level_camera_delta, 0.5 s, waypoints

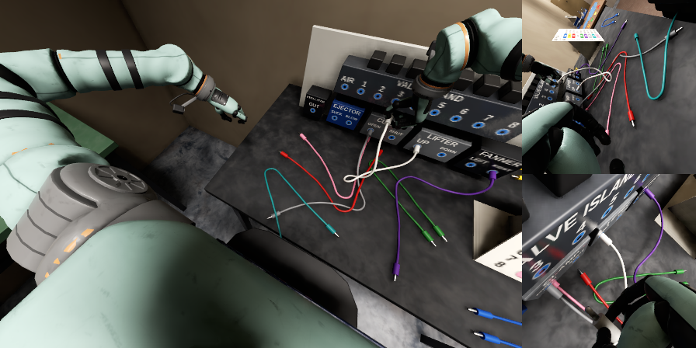R 333 367 365, -46 82 35, 67 58 -46, 2, tips 15 29 90, 16 48 92, 5 38 53. L -97 392 411, 13 97 22, -94 5 34, 11, tips 14 -23 91, 14 -56 91, 6 -36 62. Base. Head 30 56. Camera 536, -4 87 49, 100 5 0

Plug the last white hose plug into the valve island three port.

R524501540501498499498t503517489i503485490m500500500 L500500500500500500501t499500500i500500500m500500500 B500500500
